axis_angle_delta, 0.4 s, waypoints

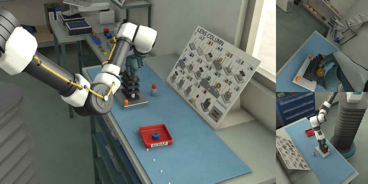R 538 -342 1008, 0 -1 -100, 80 60 -1, 28, tips 15 25 124, 24 68 126, 6 68 125, -10 41 66, -21 39 59. Base. Camera -526 -709 1593, 82 27 -51, 31 -95 1

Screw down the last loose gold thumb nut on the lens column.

position: 0.2 -0.1 0.1; rotation: 0.02 0.01 1.00 44.0; gripper: 0.6; thumb: 0.0 0.4 0.0; index: 0.0 -0.5 0.0; middle: 0.0 -0.8 0.0; ring: 0.0 0.0 0.0; little: 0.1 0.0 0.1
base: 0.0 0.0 0.0
